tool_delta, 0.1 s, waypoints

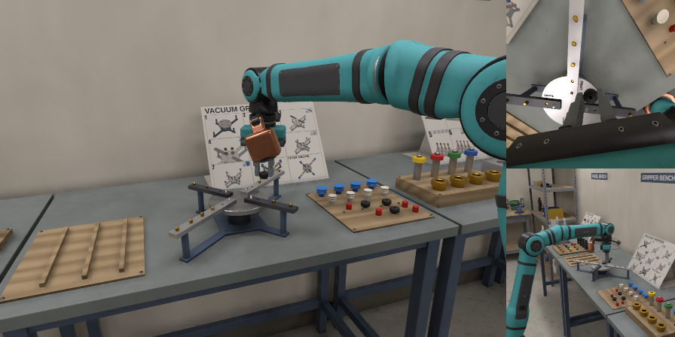R 22 285 863, 0 100 0, 98 0 -20, 24. Camera 412, -1 30 95, 100 2 0

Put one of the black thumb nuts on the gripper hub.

R493455498500500438476
